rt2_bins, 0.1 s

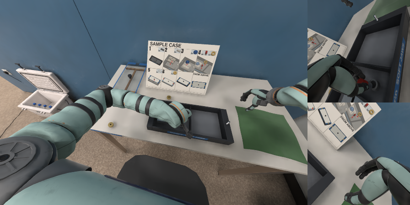R 486 -321 1000, -1 0 -100, 100 8 -1, 44, tips 13 11 104, 17 67 105, 4 68 106. L 374 -61 916, -1 0 -100, -86 51 1, 9, tips 13 -27 104, 17 -48 105, 3 -50 105. Base. Head 14 49. Camera 113 18 1400, 57 16 -80, 25 -97 -2

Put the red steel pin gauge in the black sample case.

0 128 128 128 128 128 128 115 128 128 128 128 128 128 128 128 128 127 127 127 128 128 128 255 128 128 128 128 128 128 128 128 128 128 128 128 128 128
